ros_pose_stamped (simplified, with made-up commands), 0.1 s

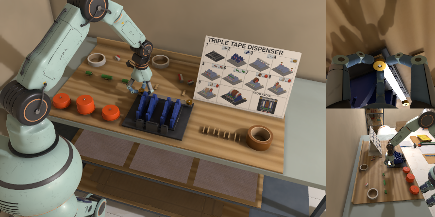R 457 -206 43, 0 0 -100, 58 -82 0, 30, tips 0 -25 131, 19 11 131, -20 11 132. Base. Camera -608 -635 1035, 69 21 -69, 32 -95 3
pose: {position: {x: 0.4574, y: -0.2059, z: 0.0428}, orientation: {x: -0.953, y: -0.302, z: 0.001, w: 0.002}}
gripper: {position: 0.0301}
thumb: {thumb_x: 0.0000, thumb_y: -0.0252, thumb_z: 0.1314}
index: {index_x: 0.0186, index_y: 0.0110, index_z: 0.1313}
middle: {middle_x: -0.0196, middle_y: 0.0107, middle_z: 0.1318}
base: {forward: 0.0000, left: 0.0000, turn_left: 0.000}

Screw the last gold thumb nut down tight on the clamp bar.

pose: {position: {x: 0.4572, y: -0.2059, z: 0.0428}, orientation: {x: -0.948, y: -0.319, z: 0.001, w: 0.002}}
gripper: {position: 0.0319}
thumb: {thumb_x: 0.0000, thumb_y: -0.0247, thumb_z: 0.1316}
index: {index_x: 0.0206, index_y: 0.0121, index_z: 0.1323}
middle: {middle_x: -0.0204, middle_y: 0.0115, middle_z: 0.1319}
base: {forward: -0.0001, left: 0.0000, turn_left: 0.000}
